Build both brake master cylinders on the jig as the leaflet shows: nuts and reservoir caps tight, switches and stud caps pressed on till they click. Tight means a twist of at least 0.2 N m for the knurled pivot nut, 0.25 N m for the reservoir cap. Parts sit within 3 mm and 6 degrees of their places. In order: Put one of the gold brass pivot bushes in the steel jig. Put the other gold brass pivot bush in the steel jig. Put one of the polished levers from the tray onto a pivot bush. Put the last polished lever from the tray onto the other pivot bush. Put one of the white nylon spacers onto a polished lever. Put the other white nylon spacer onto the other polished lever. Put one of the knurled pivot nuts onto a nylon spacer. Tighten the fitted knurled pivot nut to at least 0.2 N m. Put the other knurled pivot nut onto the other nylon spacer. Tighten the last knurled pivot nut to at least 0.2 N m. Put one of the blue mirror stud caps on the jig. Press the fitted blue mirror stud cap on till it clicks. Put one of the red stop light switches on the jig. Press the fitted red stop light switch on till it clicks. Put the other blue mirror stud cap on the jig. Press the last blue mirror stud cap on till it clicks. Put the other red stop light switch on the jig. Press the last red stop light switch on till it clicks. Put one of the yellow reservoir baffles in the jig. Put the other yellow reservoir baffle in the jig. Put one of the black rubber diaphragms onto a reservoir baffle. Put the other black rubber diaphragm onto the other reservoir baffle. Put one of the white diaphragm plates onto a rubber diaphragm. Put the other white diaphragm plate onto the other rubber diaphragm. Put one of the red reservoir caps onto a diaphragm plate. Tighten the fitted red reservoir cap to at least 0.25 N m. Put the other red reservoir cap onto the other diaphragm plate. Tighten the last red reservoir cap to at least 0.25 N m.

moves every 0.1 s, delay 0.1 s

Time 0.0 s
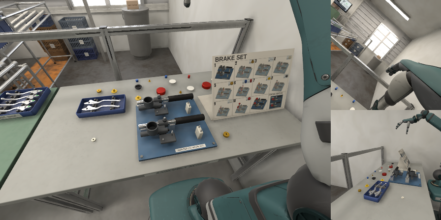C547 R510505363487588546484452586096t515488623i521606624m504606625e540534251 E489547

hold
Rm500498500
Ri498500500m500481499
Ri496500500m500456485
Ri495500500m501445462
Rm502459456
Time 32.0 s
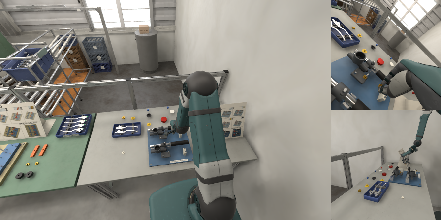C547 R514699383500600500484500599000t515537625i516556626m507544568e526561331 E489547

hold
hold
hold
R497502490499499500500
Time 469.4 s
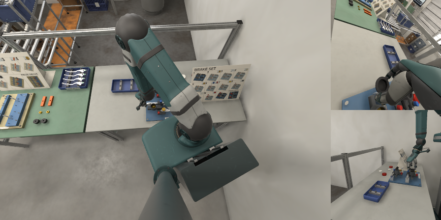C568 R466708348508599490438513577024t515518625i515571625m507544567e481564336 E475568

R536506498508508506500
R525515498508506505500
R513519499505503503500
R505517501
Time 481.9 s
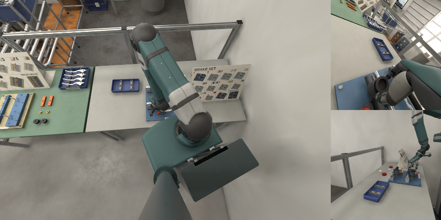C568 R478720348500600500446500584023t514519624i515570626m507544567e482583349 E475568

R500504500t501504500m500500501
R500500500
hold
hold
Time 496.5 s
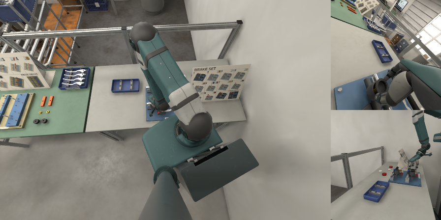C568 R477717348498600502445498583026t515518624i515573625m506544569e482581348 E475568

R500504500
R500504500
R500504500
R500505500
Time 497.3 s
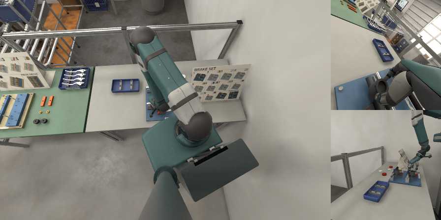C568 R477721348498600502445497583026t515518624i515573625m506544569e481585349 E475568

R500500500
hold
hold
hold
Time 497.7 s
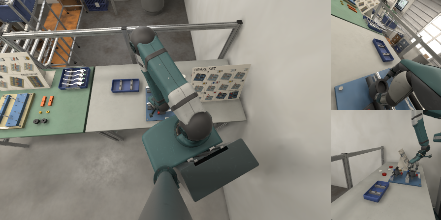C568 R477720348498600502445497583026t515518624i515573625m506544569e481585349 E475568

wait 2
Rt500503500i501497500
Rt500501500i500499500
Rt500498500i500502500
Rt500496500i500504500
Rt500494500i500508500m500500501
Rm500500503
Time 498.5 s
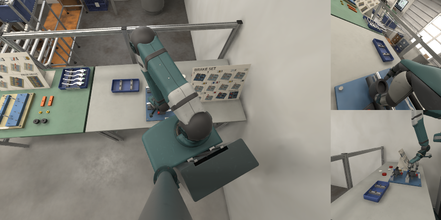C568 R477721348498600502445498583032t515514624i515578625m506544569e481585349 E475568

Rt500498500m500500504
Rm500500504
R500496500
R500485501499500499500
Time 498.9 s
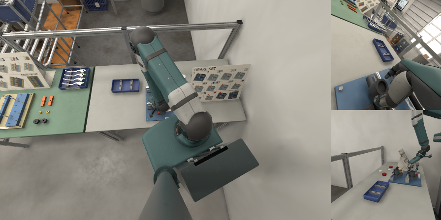C568 R477719348499600502445498583036t515512624i515582625m506543574e481585349 E475568

R503477509499502499500t500498500i500502500
R513477525498508499500
R522481539498513499500
R525483546498514499500
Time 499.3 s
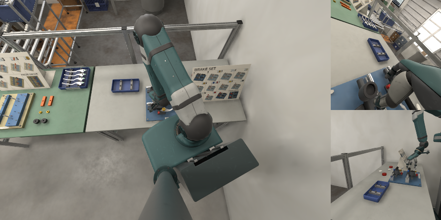C568 R482711357500600500454500589038t515510624i515583625m506543574e491572348 E475568

R526485547499513499500
R526486547500512499500
R526487547500511499500
R525490549499510499500
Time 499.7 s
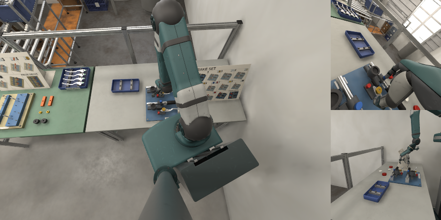C568 R492705376500600498470502595038t515510624i515584625m506543574e505564349 E475568

R524493550499509499500
R523497550499508499500
R521501551499507499500
R520505551499506500500
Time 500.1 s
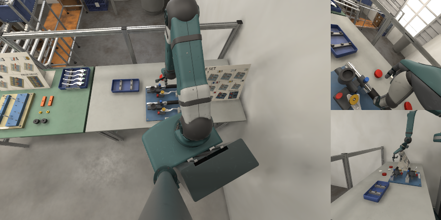C568 R502704400501600495483505598038t515510624i515584625m506543574e513565352 E475568

R519509552499506500500
R517512552499505500500
R516514551499504500500
R515516549500504500500
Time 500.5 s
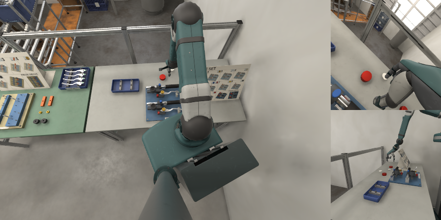C568 R508709419501600493490507599038t515510624i515584625m506543574e518574358 E475568

R515519548501503500500
R516521547502503500500
R516523547503503500500
R515525546504503500500
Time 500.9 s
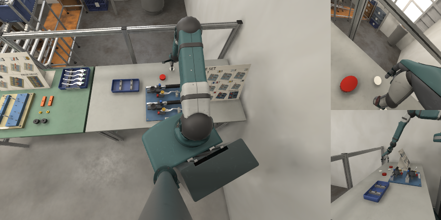C568 R515719442500600494495506600039t515510624i515584625m506543574e522591364 E475568

R513527541505503500500
R510528532506502500500
R507527521506501500500
R503524510
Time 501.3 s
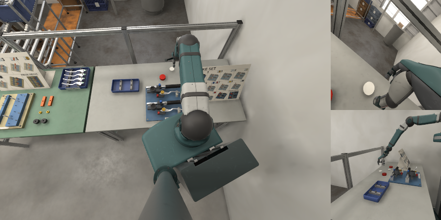C568 R519730454500600500498500600039t515510624i515584625m506543574e524610367 E475568

R501519503
R500512500502500500500
R500506500
R500503499
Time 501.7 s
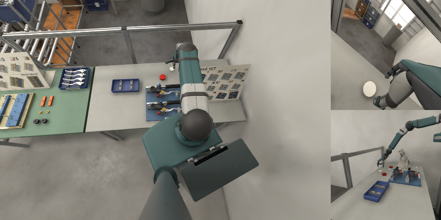C568 R519734455500600502498498600039t515510624i515584625m506543574e524616366 E475568

R500502499
hold
R500501500
hold
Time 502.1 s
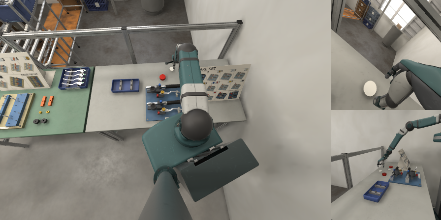C568 R519735455500600502498498600039t515510624i515584625m506543574e524617366 E475568

hold
hold
R493509499500499500500
R488519499500498500500
R490522500
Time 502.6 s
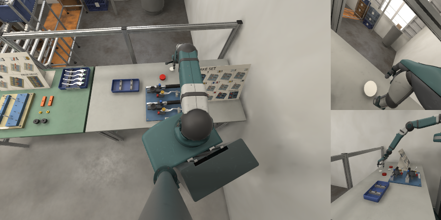C568 R517738454500600502497498600039t515510624i515584625m506543574e523621366 E475568

R496520500
R500516500
R500511500
R500507500
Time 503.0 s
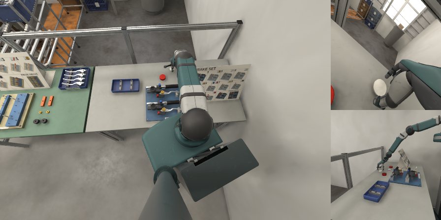C568 R515745455500600502496498600039t515510624i515584625m506543574e523629365 E475568

R500504500
hold
hold
R500500500
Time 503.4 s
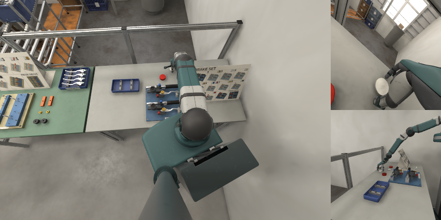C568 R515747455500600502496498600039t515510624i515584625m506543574e523631364 E475568

Rt500506500i500495500
hold
Ri500495500
Rt500504500i500495500
Ri500495500
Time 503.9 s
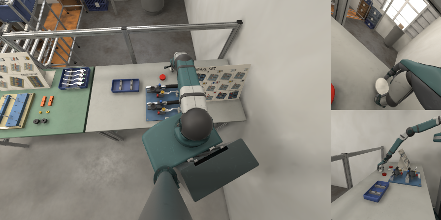C568 R515747455500600502496498600030t515516624i515578625m506543574e523631364 E475568

Rt500503500i500495500
Rt501503500i500495500
Rt501500500i500499500
Rt501504500i501496500m500500499
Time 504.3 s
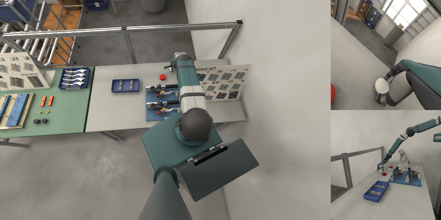C568 R515747455500600502496498600027t515517624i515574626m506543574e523631364 E475568

Ri501496499m500500497
Rt500505499i500495499
Rt500505499i500495499m500500497
Rm500500497
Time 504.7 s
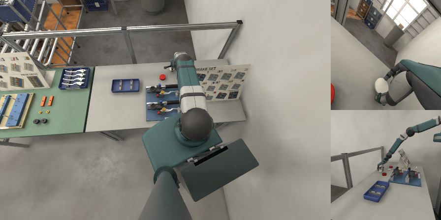C568 R515747455500600502496498600026t515518624i515573625m506544571e523631364 E475568

Rm500500497
hold
R500498500
R500489500
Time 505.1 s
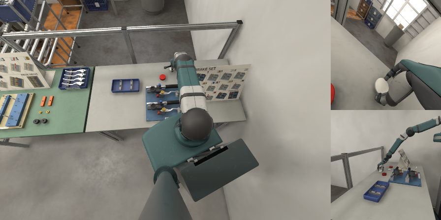C568 R515747455500600502496498600026t515518624i515573625m506544568e523630364 E475568

R499479498
R491474485501498500500
R482474471501496500500
R477475464500496500500
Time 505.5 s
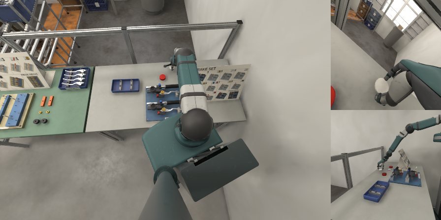C568 R513738450500600504494496600025t515518624i515573625m506544568e520614366 E475568

R475476464499495500500
R476476464498495500500
R475476463498495500500
R475475463498495500500
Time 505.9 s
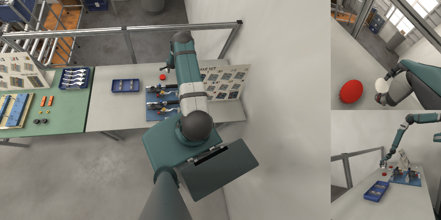C568 R502727433500600503487497599025t515518624i515573625m506544568e515596364 E475568

R474475463498494500500
R473476464499494500500
R473476464499493500500
R473477463499493500500
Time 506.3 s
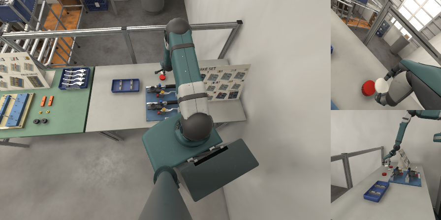C568 R493717420500600503479497598025t515518624i515573625m506544568e509582359 E475568

R474479462499493500500
R475481460499493500500
R477483459499493500500
R479489457499493500500
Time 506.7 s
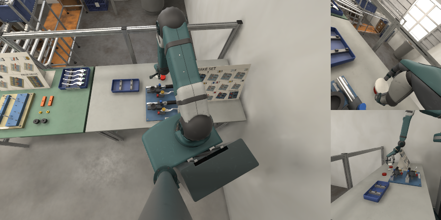C568 R482708402500600502468498595025t515518624i515573625m506544568e502571352 E475568

R481497456499493500500
R484508463500494500500
R488517473500495500500
R493520485
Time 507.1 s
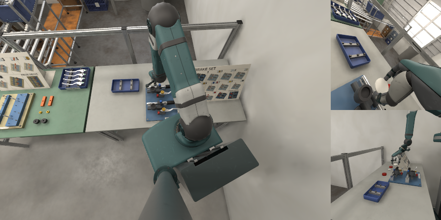C568 R476710387500600502460498591025t515518624i515573625m506544568e496570350 E475568

R496518494
R498512499500500501500
R499507500
hold
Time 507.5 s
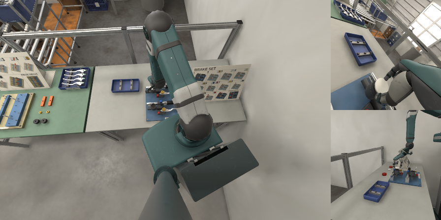C568 R475715385499600502459498591025t515518624i515573625m506544568e494576352 E475568

Rt499505500
hold
hold
R500500500
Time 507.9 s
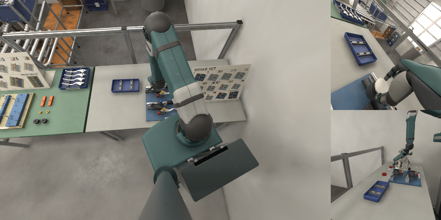C568 R475716385499600502459498591026t514518624i515573625m506544568e494576352 E475568

R500502500
R500503500
R500505500
R500506500
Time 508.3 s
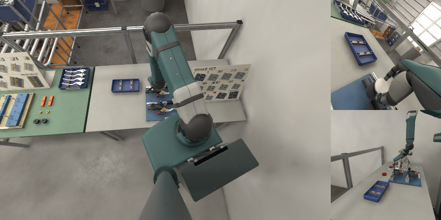C568 R475717385499600502459498591025t514518624i515573625m506544568e494577352 E475568

R500505499
R500504499
R500504500
R500504501
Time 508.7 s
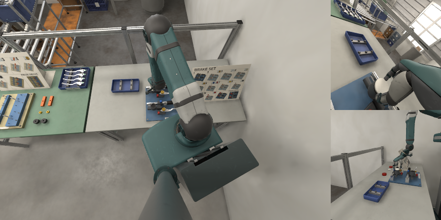C568 R475719385499600502459498591025t514518624i515573625m506544568e493579353 E475568

R500503501
hold
R500501500
hold
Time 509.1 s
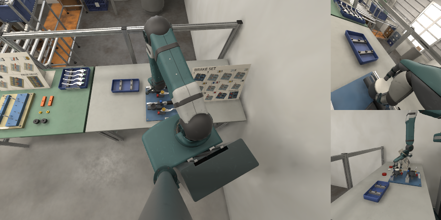C568 R475720385499600502459498591025t514518624i515573625m506544568e493580354 E475568

hold
Rt501504500i500496500
Rt500501500i500499500
Rt500499500i500501500
Rt500497500i500503500
Rt500495500i500505500
Rt501494500i500507500m500500503
Rt501496500m500500505
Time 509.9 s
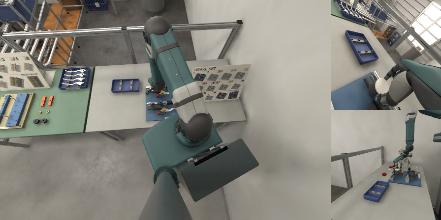C568 R475720385499600502459498591033t514513625i515579625m506543568e493580354 E475568

Rt501498500m500500505
R501498500
R501489500t501500500m500500502
R505478499499501500500
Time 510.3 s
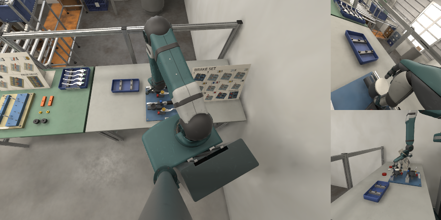C568 R475718385499600502459498591036t515511625i515582625m506543573e494578353 E475568

R521473497498505499500
R538474494496508499500
R547478492496511499500
R551483491497512499500
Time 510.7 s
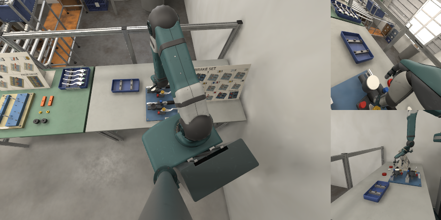C568 R485708383500600498467502594036t515512625i515582625m506543574e503567350 E475568

R553493489498513499500
R554502488498513499500
R555508491498514499500
R555510495499515499500
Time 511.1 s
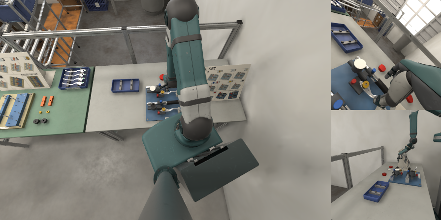C568 R507706378500600495485505599036t515512625i515582625m506543574e517565352 E475568

R555510501500516500500
R553508506501515500500
R545504508503512499500
R534502507505508499500
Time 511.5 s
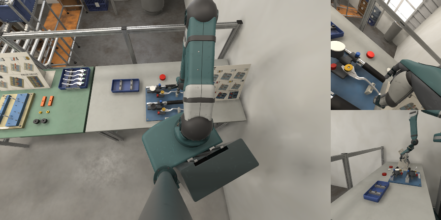C568 R530710379499600497509504600036t515512625i515582625m506543574e532568355 E475568

R519501504504504499500
hold
hold
hold
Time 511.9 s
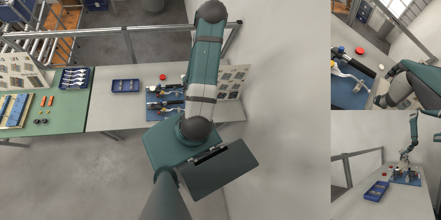C568 R534710381500600500513500599036t515512625i515582625m506543574e535570355 E475568

R501500500 B500500501
R501500500500500500500 B499500509
B498500525
R499499500 B497500543
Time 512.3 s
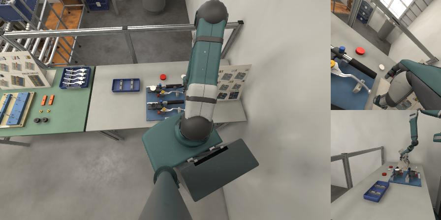C568 R535710381500600500513500599036t515512625i515582625m506543574e536570355 E475568

B497500556
R499500500 B496500565
B495500568
B495500565
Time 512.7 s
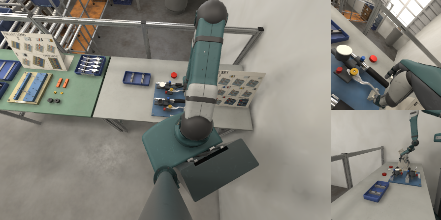C568 R535710381500600500513500599036t515512625i515582625m506543574e537570355 E475568

B496500556
B497500544
B498500528
R501500500 B501500510
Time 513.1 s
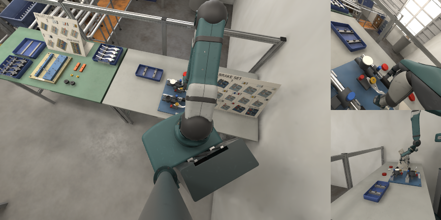C568 R535710381500600500513500599036t515512625i515582625m506543574e536569355 E475568

B511500499
B526500496
B540500495
B551500494
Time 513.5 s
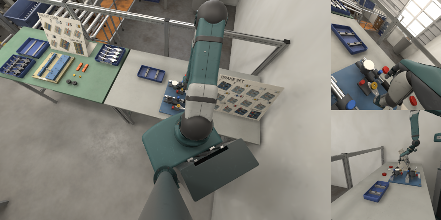C568 R535710381500600500513500599036t515512625i515582625m506543574e536569353 E475568

B557499493
B557499493
B551500496
B540500498
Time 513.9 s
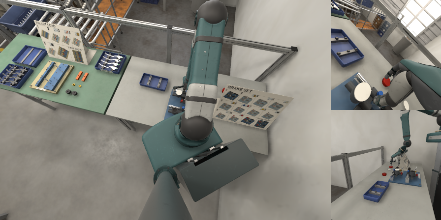C568 R535710380500600500513500599036t515512625i515582625m506543574e536569352 E475568

B526500497
hold
hold
hold
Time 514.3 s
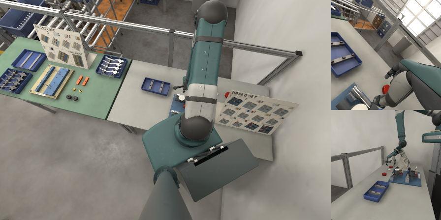C568 R535710381500600500513500599036t515512625i515582625m506543574e535569355 E475568

hold
hold
hold
hold
